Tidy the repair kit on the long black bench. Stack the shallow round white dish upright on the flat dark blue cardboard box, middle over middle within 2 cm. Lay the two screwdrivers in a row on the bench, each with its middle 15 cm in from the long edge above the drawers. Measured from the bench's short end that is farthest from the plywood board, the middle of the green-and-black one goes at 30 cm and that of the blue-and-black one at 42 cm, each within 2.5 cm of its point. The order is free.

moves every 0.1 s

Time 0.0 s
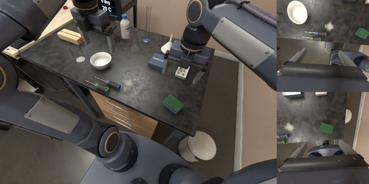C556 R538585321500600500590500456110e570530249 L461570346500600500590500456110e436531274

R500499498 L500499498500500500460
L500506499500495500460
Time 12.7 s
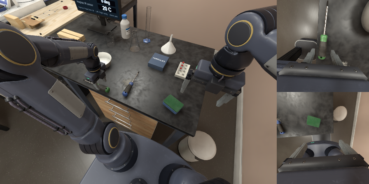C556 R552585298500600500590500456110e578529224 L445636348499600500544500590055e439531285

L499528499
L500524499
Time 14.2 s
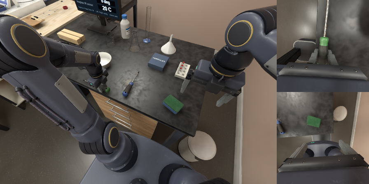C556 R552585298500600500590500456110e578529224 L445645348499600500544500590033e440532291

L500489499500502500500
L501477499500505500500
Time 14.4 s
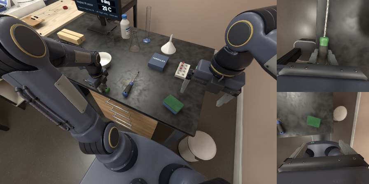C556 R552585298500600500590500456110e578529224 L445644348500600500545500589033e439532290

L506470498500510500500
L511470497500515500500
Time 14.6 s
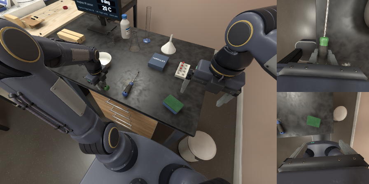C556 R552585298500600500590500456110e578529224 L446637348500600500551500586033e439531286

L513473496500516500500
L514477496500515500500
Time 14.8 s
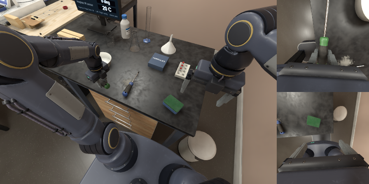C556 R552585298500600500590500456110e578529224 L449632347500600500561500580033e439530282

L510487497500510500500
L504494498
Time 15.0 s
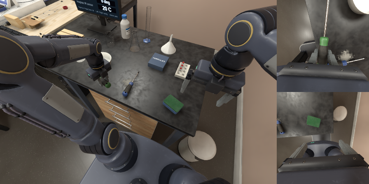C556 R552585298500600500590500456110e578529224 L451629347500600500567500574033e438530280

hold
hold
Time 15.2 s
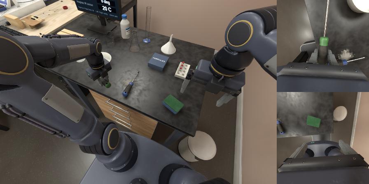C556 R552585298500600500590500456110e578529224 L451628347500600500567500574033e438530280

L513499497500506500500
L526498494500513500500
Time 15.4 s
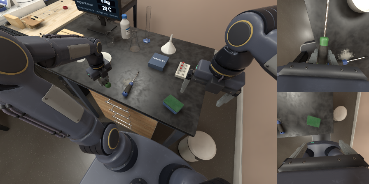C556 R552585298500600500590500456110e579529224 L453628346500600500569500572033e438530280

L535498491500518500500
L537498490500520500500
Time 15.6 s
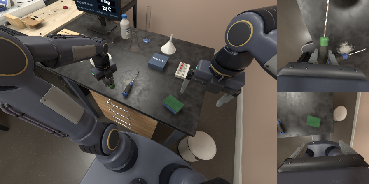C556 R552585298500600500590500456110e578529224 L460628345500600500578500563033e438530281

L537498491500520500500
L538498491500520500500
